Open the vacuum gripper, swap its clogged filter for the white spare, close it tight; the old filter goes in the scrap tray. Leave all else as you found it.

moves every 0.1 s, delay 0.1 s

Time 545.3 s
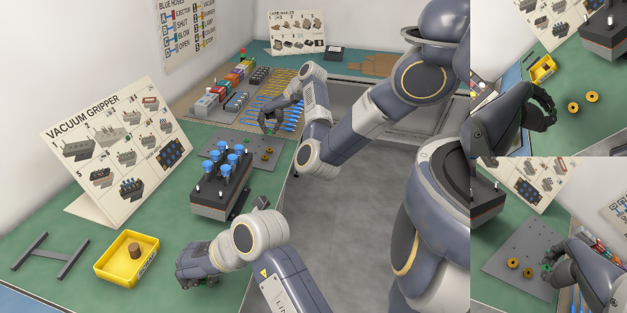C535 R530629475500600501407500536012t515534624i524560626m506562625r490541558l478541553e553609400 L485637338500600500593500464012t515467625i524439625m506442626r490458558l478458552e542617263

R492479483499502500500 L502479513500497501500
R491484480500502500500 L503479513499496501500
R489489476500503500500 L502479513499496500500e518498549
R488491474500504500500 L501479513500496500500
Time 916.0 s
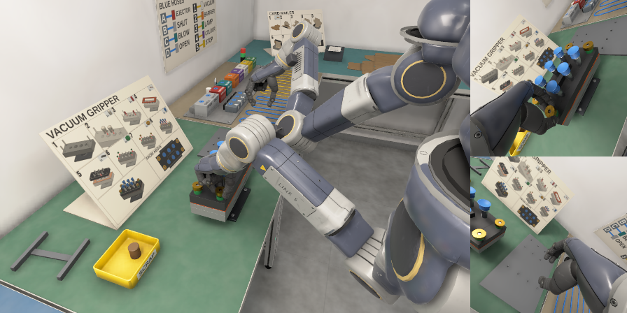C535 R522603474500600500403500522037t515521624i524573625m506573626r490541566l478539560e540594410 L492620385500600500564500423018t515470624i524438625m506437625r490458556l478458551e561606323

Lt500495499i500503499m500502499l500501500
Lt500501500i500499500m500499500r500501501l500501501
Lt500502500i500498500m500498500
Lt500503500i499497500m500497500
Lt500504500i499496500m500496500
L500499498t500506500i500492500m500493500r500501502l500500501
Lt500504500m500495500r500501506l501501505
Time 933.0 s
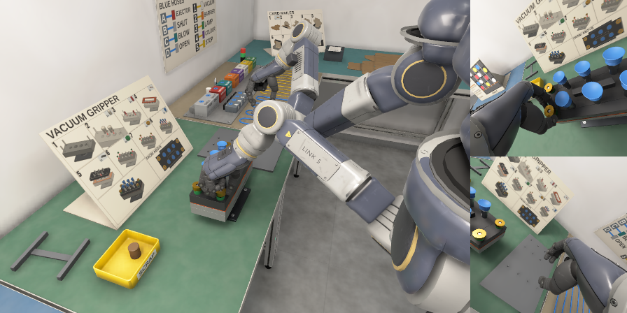C535 R522603473500600500403500522037t515521624i524573625m506573626r490541566l478539560e540594410 L492620385500600499598500479017t517469624i523437625m506436625r490460563l479461556e571598329

L499500498501551500500m500510496r500500497l500500498
L499500498501548500500r500500497l500500498
L499499498501530501500
Lt499480493r500499497l500499498
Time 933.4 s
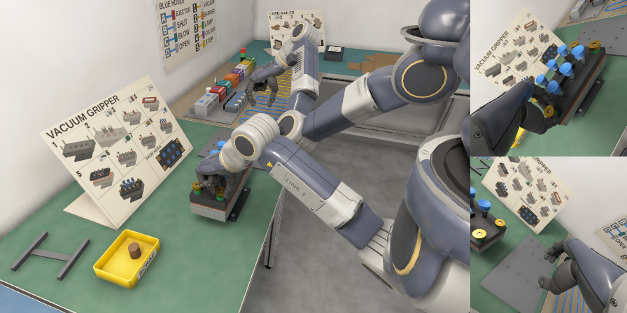C535 R522603473500600500403500522037t515521624i524573625m506573626r490541566l478539560e540594410 L492620385500600500567500426017t517470624i523438625m506437625r490460560l479460554e566603326

hold
L499499498500500500500
Lm500508497r499499499l500499499
hold
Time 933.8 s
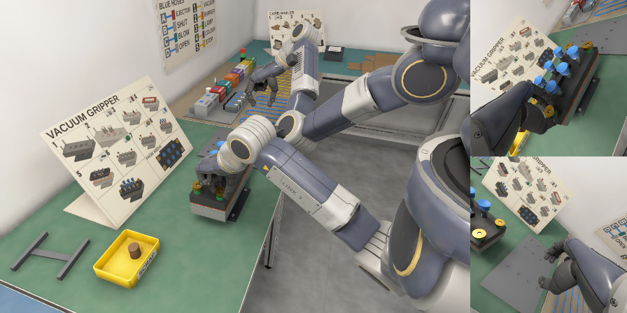C535 R522603474500600500403500522037t515521624i524573625m506573626r490541566l478539560e540594410 L492620385499600500564500423017t517470624i523438625m506437625r490459557l479459552e564604325

Lt498485496i499507498m500506498r500499499
Lt499495499i500502499m500502499r501500500
Lt500501500i500499500m500499500l500501501
Lt500502500i500498500m500498500
Lt500503500i500497500m500497500
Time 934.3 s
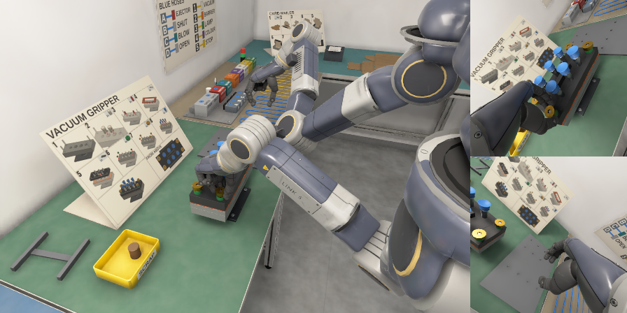C535 R522603474500600500403500522037t515521624i524573625m506573626r490541566l478539560e540594410 L492620385499600500564501423021t517472625i524437625m506436625r491458557l478459552e564604325

L500500499t499503500i500496500m500496500
Lt499506499i500493500m500494500r499501502l500500502
Lt498505500i500494500m500495500r499501506
Lt499503500l501501505
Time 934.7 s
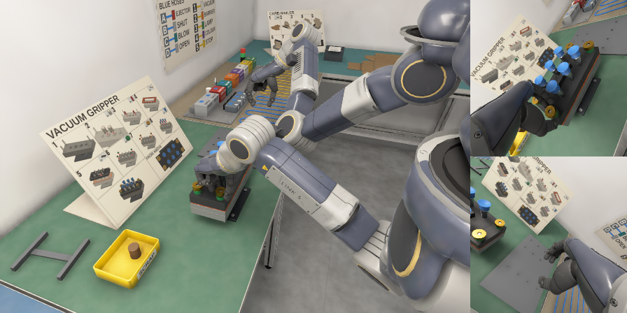C535 R521603473500600500403500522037t515521624i524573625m506573626r490541566l478539560e540594410 L492620385499600500564500423032t516477624i524431625m506430625r490459558l478460554e564604325

hold
L501500498500496499500r500500502l501501504
L501500498500478499500r500500502l500500502e512493504
L501500499500459500500t499499500r500500502
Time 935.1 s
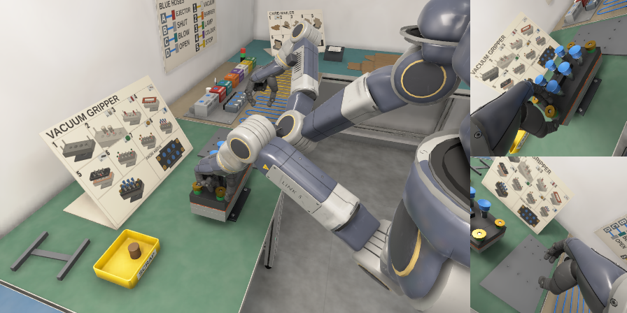C535 R521603473500600500403500522037t515521624i524573625m506573626r490541566l478539560e540594410 L492620385500600500570500429036t516479625i524428625m506428625r490459564l479461559e564603325

L501499500500451501500r500500502
L501498500500449501500
L500498500500449500500
L499499499500449500500
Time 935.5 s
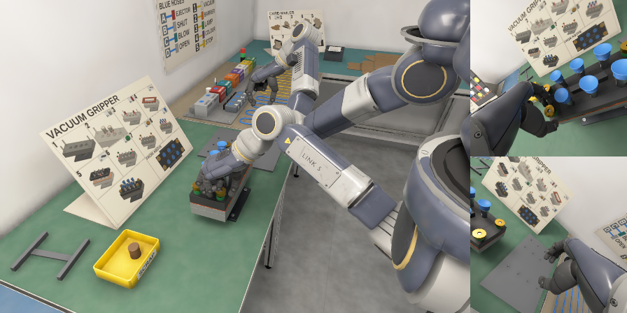C535 R522603474500600500403500522037t515521624i524573625m506573626r490541566l478539560e540594410 L492620385501600500600499494035t515478625i524428625m506428625r490459566l479461559e571597330

L499499499499448501500
L500498499499452501500e481468532
L500498499500471501500
L501499499500490500500
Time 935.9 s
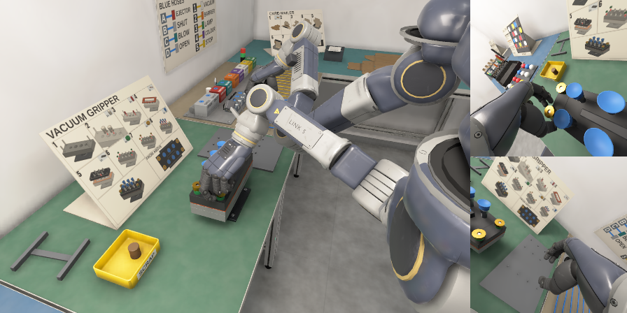C535 R521603474500600500403500522037t515521624i524573625m506573626r490541566l478539560e539594410 L491620385500600500579500562035t515478625i524428625m506428625r490459566l479461559e566585343

L501499498
hold
Lt500495500i500504500m500504500
Li500505500m500505500
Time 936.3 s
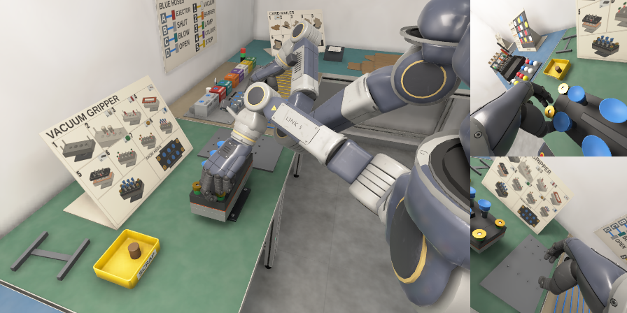C535 R522603473500600500403500522037t515521624i524573625m506573626r490541566l478539560e539594410 L491620385500600499576500565035t515478625i524428625m506428625r490459566l479461559e565583345

Lt500495500i500505500m500505500
Lt500495500i500505500m500505500
Lt500495500i500505500m500505500
Lt500500499i500505500m500505500
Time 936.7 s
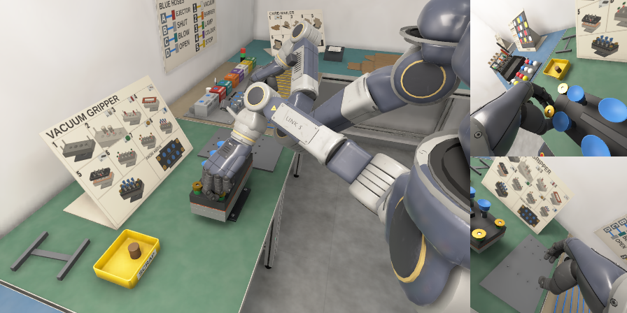C535 R522603474500600500403500522037t515521624i524573625m506573626r490541566l478539560e539594410 L491620385500600499576500564022t515472625i524435625m506435625r490459566l479461559e565583345

L500500498500504500500i500505500m501500500
L500501499500522500500t500493498i500502499m500503498
L501500499501541500500t501483496i499503498m500505497r500500498l500500498
L502499498501549500500t502477494i498507497m499509496r500500497e518526471
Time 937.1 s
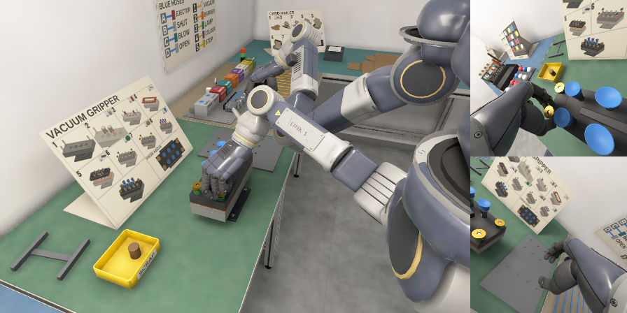C535 R521603474500600500403500522037t515521624i524573625m506573626r490541566l478539560e539594410 L491621385500600499589500545020t515472624i524438625m506436625r490459566l479461559e567586342

L501499498500551500500i498509497m500510496r500500497l501500497
L499500498500551500500t500480494r500500497
L499500498500551500500i499510497r500500497l501499498
L499500498501551501500r500500497l500500498
